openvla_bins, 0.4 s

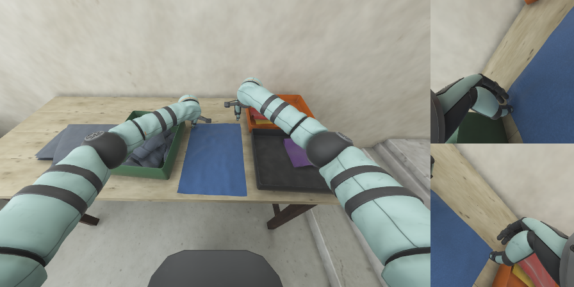R 106 -133 687, 0 66 75, 0 -75 66, 26, tips 13 20 105, 18 59 106, 3 59 105. L -107 -94 721, -15 63 76, 0 77 -63, 14, tips 13 -26 105, 18 -52 106, 3 -53 106. Base. Head 0 40. Camera 1321, 0 -64 -77

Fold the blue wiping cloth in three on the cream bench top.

129 146 111 142 122 121 141 128 124 128 128 132 128 128 132 128 132 127 96 135 151 123 139 128 137 128 128 119 128 128 119 128 128 128 128 128 128
